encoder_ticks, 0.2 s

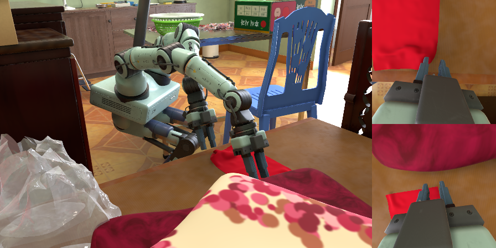R joints 23 50 -1 42 -23 39 20, 557 -523 63, 38 -29 -88, -60 -80 0, 28. L joints -56 73 -3 60 -47 32 41, 350 -367 52, 37 -34 -87, -68 -73 0, 28. Torso joints 14. Camera 680 -1347 574, -36 85 -39, 93 38 -3
2315,2622,2036,2530,1792,2487,2276,28,1415,2876,2012,2736,1511,2409,2516,28,14

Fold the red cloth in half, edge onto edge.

2314,2623,2035,2529,1792,2487,2277,28,1431,2872,2031,2741,1508,2402,2476,28,14
